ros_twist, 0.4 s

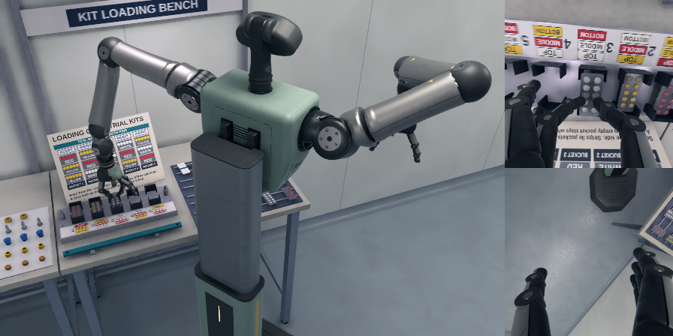R 411 -313 399, 0 0 -100, 0 100 0, 126, tips 0 -75 145, 23 74 147, 0 74 147, -23 74 147. L -47 614 83, 2 -1 -100, -83 56 -2, 10, tips 0 15 145, 23 -78 144, 0 -13 147, -23 -78 145. Base. Camera -956 -644 1312, 67 44 -60, 56 -83 1

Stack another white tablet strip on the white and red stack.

right_twist: {linear: {x: 0.000, y: 0.000, z: 0.000}, angular: {x: 0.00, y: 0.00, z: 0.00}}
right_gripper: {position: 0.126}
right_thumb: {thumb_x: 0.000, thumb_y: 0.000, thumb_z: 0.000}
right_index: {index_x: 0.000, index_y: 0.000, index_z: 0.000}
right_middle: {middle_x: 0.000, middle_y: 0.000, middle_z: 0.000}
right_ring: {ring_x: 0.000, ring_y: 0.000, ring_z: 0.000}
left_twist: {linear: {x: 0.001, y: 0.001, z: -0.034}, angular: {x: 0.00, y: 0.00, z: 0.00}}
left_gripper: {position: 0.000}
left_thumb: {thumb_x: 0.000, thumb_y: 0.000, thumb_z: 0.000}
left_index: {index_x: 0.000, index_y: 0.000, index_z: 0.000}
left_middle: {middle_x: 0.000, middle_y: 0.000, middle_z: 0.000}
left_ring: {ring_x: 0.000, ring_y: 0.000, ring_z: 0.000}
cmd_vel: {linear: {x: 0.000, y: 0.000}, angular: {z: 0.000}}
